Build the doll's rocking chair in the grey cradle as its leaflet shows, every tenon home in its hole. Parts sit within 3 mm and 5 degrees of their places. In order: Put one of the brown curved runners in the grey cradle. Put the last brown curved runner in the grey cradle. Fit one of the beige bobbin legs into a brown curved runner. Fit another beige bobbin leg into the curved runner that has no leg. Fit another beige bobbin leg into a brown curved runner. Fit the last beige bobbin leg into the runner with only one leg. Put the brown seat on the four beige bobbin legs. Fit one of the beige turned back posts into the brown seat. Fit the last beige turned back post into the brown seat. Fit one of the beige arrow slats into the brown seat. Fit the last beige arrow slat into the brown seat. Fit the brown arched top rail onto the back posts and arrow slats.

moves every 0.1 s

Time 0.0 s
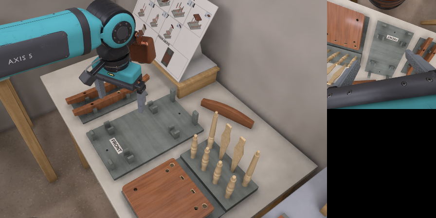C547 R472638382500600500410500544110

R499499499
B497501500
B488505500
B476510500
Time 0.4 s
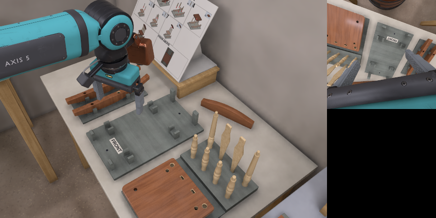C547 R469639380499600500410500544110

B465514500
R498498499 B456518499
B449521499
B443523499
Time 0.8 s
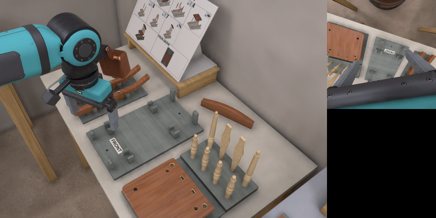C547 R453638366500600500410500544110

B440524500
B440524500
B443523499
B448521499
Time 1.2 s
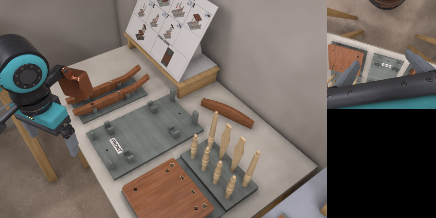C547 R433638347500600500410500544110

B455519500
B463515500
B474510500
B486505500
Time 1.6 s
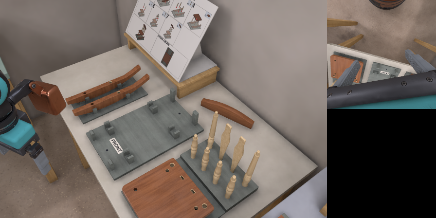C547 R422638337500600500410500544110

hold
hold
hold
hold
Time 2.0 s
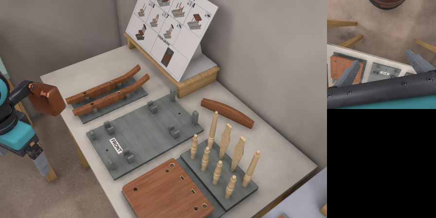C547 R422638337500600500410500544110

hold
hold
hold
R500504510502502498460
R502509522504503496460
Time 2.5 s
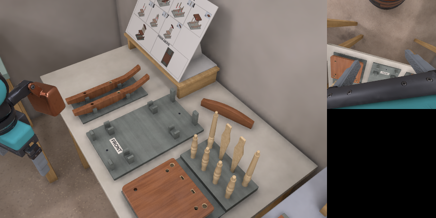C547 R422639338500600501411500545098

R503517537507505494460
R504522548509507492468
R505525554511508491500
R505525557512508490500
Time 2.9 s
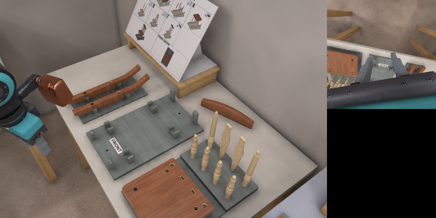C547 R424647354510599510415503552044

R506525558512508490500
R505525558512508489500
R506526558512509490500
R506525558513509490500
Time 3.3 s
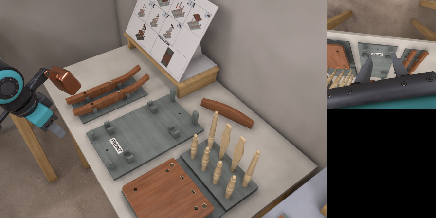C547 R427657375524595521421506562044

R506525557513508490500
R505524556512508490500
R504522552511507490500
R504521549510507491500
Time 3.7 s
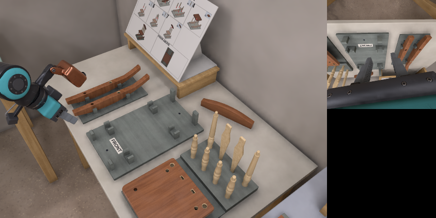C547 R429666396538587531429506571044

R504518544510506492500
R504517540509506493500
R504515536508505493500
R503514534507505494500
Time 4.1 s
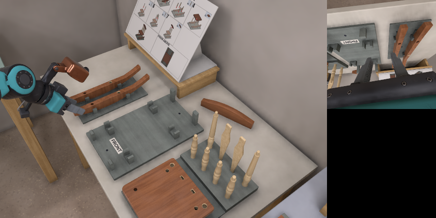C547 R431673412549580536436504576044

R503513532507504494500
R503512530507504494500
R503512529506504494500
R503512528506504495500
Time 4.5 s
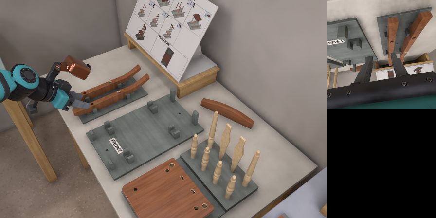C547 R432678423556573540440503580044

R505514528506504495500
R508518527505504496500
R511523525504503497500
R514527521503502498500
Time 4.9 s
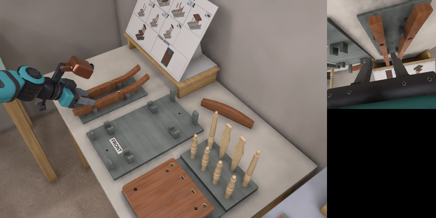C547 R435685434562567541445501583044

R516527516
R516527513501500499500
R514523510
R512519507
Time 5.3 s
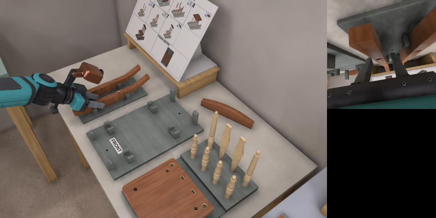C547 R441696439563566541445500584044

R507510503
hold
hold
hold
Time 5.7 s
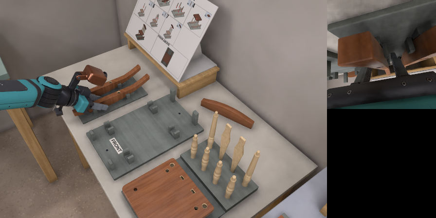C547 R443699440563566542445500584044

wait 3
R500498499
hold
hold
R499498499500500500460
R499498499500500500460
R499498499500500500466
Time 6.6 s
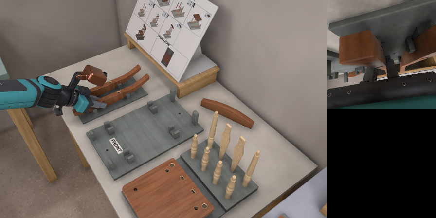C547 R443698440563566541445500584020

hold
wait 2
R500487499
R501476498
R506467491
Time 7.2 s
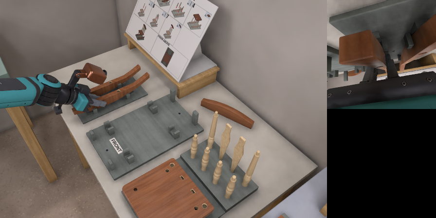C547 R443695440563566541445500584020

R513468482
R525478469
R533490459
R539499452
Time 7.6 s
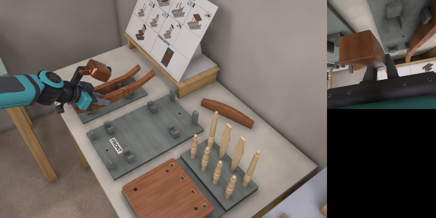C547 R451687430563566542445500583020

R539501450
R539501450
R539501450
R539500450
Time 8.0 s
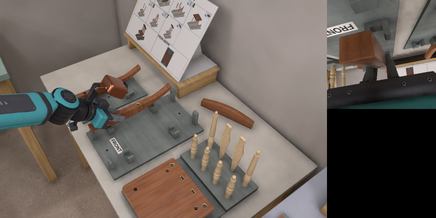C547 R465688412563566542445500583020

R539501450
R537501453
R534500457
R526499466
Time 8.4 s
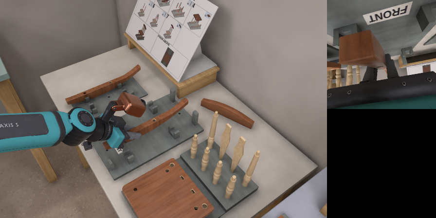C547 R479689395563566542445500583020

R518499475
R509498487
hold
R500497499
